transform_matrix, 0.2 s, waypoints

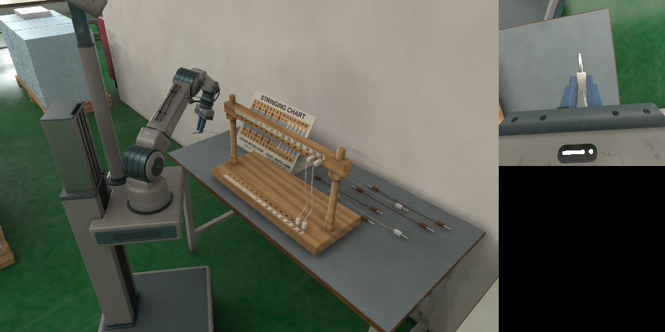R 247 578 120, -30 -15 -94, -46 89 0, 13. Base. Camera 285 -1073 977, 11 83 -55, 99 -13 0
matrix: -0.837 -0.455 -0.303 0.247 -0.430 0.890 -0.151 0.578 0.339 0.004 -0.941 0.120; gripper: 0.013
base: 0.000 0.000 0.000

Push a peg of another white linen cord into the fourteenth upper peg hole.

matrix: -0.920 -0.204 -0.333 0.225 -0.189 0.979 -0.076 0.545 0.342 -0.007 -0.940 0.237; gripper: 0.000
base: 0.000 0.000 0.001
